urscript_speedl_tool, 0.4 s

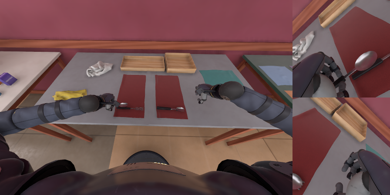R 309 481 342, 0 100 0, 3 0 100, 15, tips 17 26 107, 17 68 108, 6 44 74, -10 40 66, -22 39 60. L -212 532 314, 0 100 0, -4 0 -100, 3, tips 18 -33 106, 18 -58 108, 6 -44 64, -10 -42 58, -22 -41 52. Base. Head 0 54. Camera 585, 0 81 58, 100 0 0

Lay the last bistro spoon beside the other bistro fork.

speedl(in_tool([0.000, 0.000, 0.000, 0.00, 0.00, 0.00]), a=5) # right
rq_move(215) # right
set_thumb([0.000, 0.000, 0.000]) # right
set_index([0.000, 0.000, 0.000]) # right
set_middle([0.000, 0.000, 0.000]) # right
set_ring([0.000, 0.000, 0.000]) # right
set_little([0.000, 0.000, 0.000]) # right
speedl(in_tool([0.159, -0.034, 0.033, 0.00, 0.00, 0.02]), a=5) # left
rq_move(254) # left
set_thumb([0.000, 0.000, 0.000]) # left
set_index([0.000, 0.000, 0.000]) # left
set_middle([0.000, 0.000, 0.000]) # left
set_ring([0.000, 0.000, 0.000]) # left
set_little([0.000, 0.000, 0.000]) # left
set_base([0.000, 0.000, 0.000])
set_head([0.00, 0.00])
